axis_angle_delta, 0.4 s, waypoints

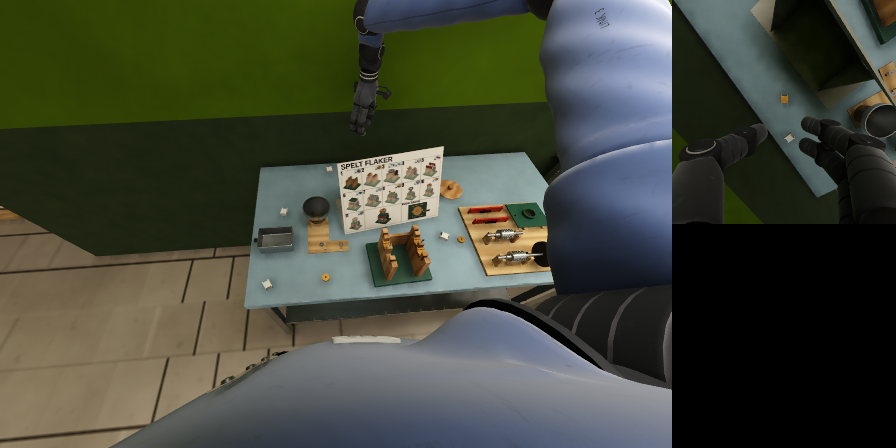R 936 -295 285, -1 0 -100, -73 68 0, 42, tips 0 -33 177, 15 31 178, -15 31 178. Base. Camera 129 -20 893, 53 -11 -84, -20 -98 0

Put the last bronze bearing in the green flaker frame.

position: -0.2 -0.1 -15.4; rotation: -0.04 -0.12 0.99 3.1; gripper: 4.2; thumb: 0.0 0.0 0.0; index: 0.0 0.2 0.0; middle: 0.0 0.2 0.0
base: 0.0 0.0 0.0
